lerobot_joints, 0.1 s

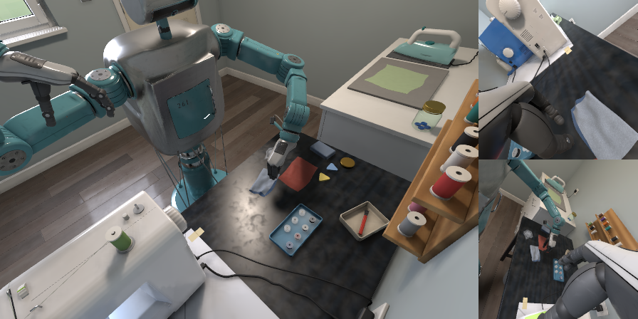R joints 86 75 -10 109 127 -115 -6, 310 -360 452, 0 0 -100, 50 87 0, 96, tips 15 -12 123, 21 106 124, 4 106 125. L joints 78 29 -80 86 88 -53 -29, 527 39 68, 0 0 -100, -19 98 0, 9, tips 15 -29 124, 15 -64 125, 7 -43 74. Torso joints 242. Camera 841 -398 693, -53 46 -71, 72 69 -9
{"right_j1.pos": 85.9, "right_j2.pos": 75.2, "right_j3.pos": -10.5, "right_j4.pos": 108.8, "right_j5.pos": 126.8, "right_j6.pos": -115.1, "right_j7.pos": -6.0, "right_grip.pos": 100, "right_thumb_x.pos": 15.0, "right_thumb_y.pos": -12.1, "right_thumb_z.pos": 123.1, "right_index_x.pos": 21.2, "right_index_y.pos": 105.7, "right_index_z.pos": 124.2, "right_middle_x.pos": 4.1, "right_middle_y.pos": 106.4, "right_middle_z.pos": 125.3, "left_j1.pos": 77.9, "left_j2.pos": 28.6, "left_j3.pos": -80.4, "left_j4.pos": 85.7, "left_j5.pos": 87.6, "left_j6.pos": -53.4, "left_j7.pos": -29.2, "left_grip.pos": 10, "left_thumb_x.pos": 15.2, "left_thumb_y.pos": -29.3, "left_thumb_z.pos": 123.9, "left_index_x.pos": 15.1, "left_index_y.pos": -63.8, "left_index_z.pos": 125.1, "left_middle_x.pos": 6.6, "left_middle_y.pos": -43.2, "left_middle_z.pos": 73.6, "t1.pos": 241.7}

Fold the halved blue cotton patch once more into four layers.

{"right_j1.pos": 85.9, "right_j2.pos": 75.3, "right_j3.pos": -10.5, "right_j4.pos": 108.8, "right_j5.pos": 126.8, "right_j6.pos": -115.1, "right_j7.pos": -6.0, "right_grip.pos": 100, "right_thumb_x.pos": 15.0, "right_thumb_y.pos": -12.0, "right_thumb_z.pos": 123.1, "right_index_x.pos": 21.2, "right_index_y.pos": 105.6, "right_index_z.pos": 124.3, "right_middle_x.pos": 4.0, "right_middle_y.pos": 106.3, "right_middle_z.pos": 125.3, "left_j1.pos": 77.8, "left_j2.pos": 28.2, "left_j3.pos": -79.6, "left_j4.pos": 84.0, "left_j5.pos": 90.3, "left_j6.pos": -55.0, "left_j7.pos": -34.4, "left_grip.pos": 10, "left_thumb_x.pos": 15.4, "left_thumb_y.pos": -29.6, "left_thumb_z.pos": 123.7, "left_index_x.pos": 14.9, "left_index_y.pos": -63.8, "left_index_z.pos": 125.1, "left_middle_x.pos": 6.5, "left_middle_y.pos": -43.3, "left_middle_z.pos": 73.8, "t1.pos": 241.7}
